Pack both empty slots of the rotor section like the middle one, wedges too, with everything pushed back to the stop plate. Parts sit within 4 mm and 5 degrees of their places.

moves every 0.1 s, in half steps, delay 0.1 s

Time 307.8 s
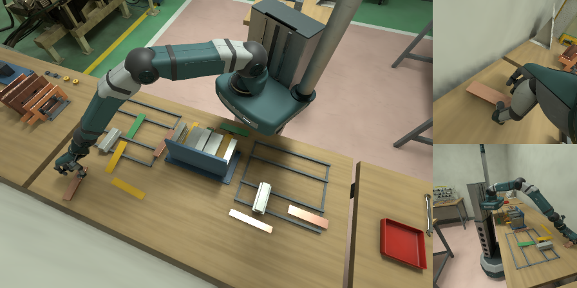C561 R357704327493591458402502520028t516517607i517577607m507543574e455602368

hold
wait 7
R499526498
R499548498
R500552500
R500536500
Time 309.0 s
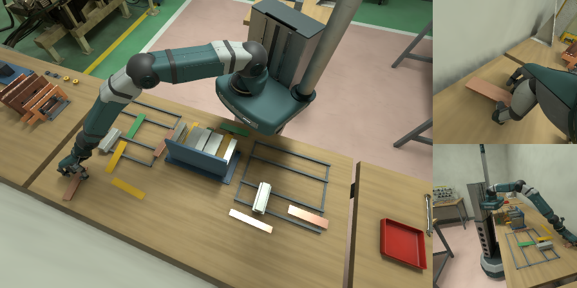C561 R357710327493591458402502520028t516517607i517577607m507543574e454606368

R501520502
R500506500
Ri499501501
hold
Rt500505500i500496501
hold
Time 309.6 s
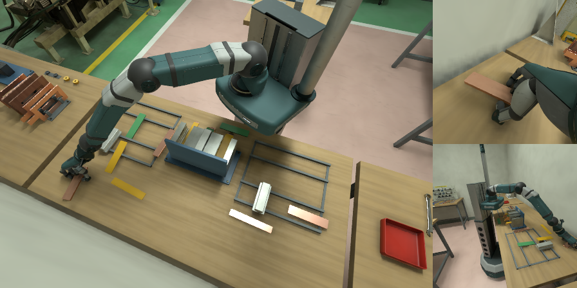C561 R357713327493591458402502520028t516517607i516576607m507543574e453610367

Ri500495500
R502504499t500503500i500495500
Ri500495500
Rt500502500i500495501
Ri500501500
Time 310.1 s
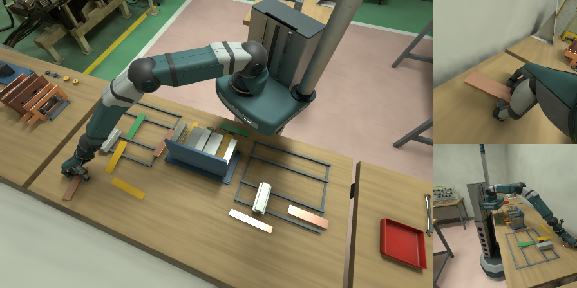C561 R357713327493591458402502520019t516522607i517569608m507543574e453610368

Rt500504498i501494498m500500499
Rt501511496i502488495m500500497
Rt501516495i503483493
R502500499m500500497
R502488499t501517494i503482492m500500497
R502474499m500500497
R497458499m500500497
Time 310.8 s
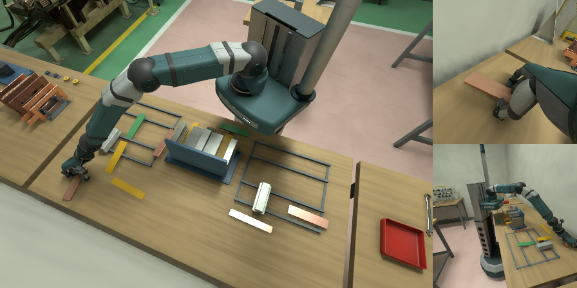C561 R357713327494591458402502520018t517523607i517568608m507544570e453609368

R500450500
R500450500t502517493m500500497
R500458500
R499474498
R500486500m500500497
